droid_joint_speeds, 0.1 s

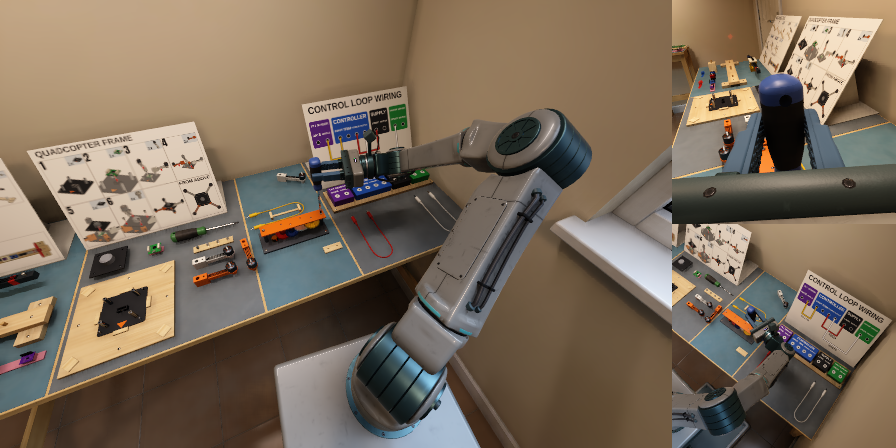R joints 63 45 52 108 57 69 49, 548 13 222, 20 98 -6, 98 -20 1, 33. Torso joints 434. Base. Camera -2 127 643, 63 -19 -75, -29 -96 0

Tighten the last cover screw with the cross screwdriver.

[0.24, -0.18, 0.14, 0.45, 0.65, -0.50, -0.39, 0.79, 0.000, 0.000, 0.000, 0.00]
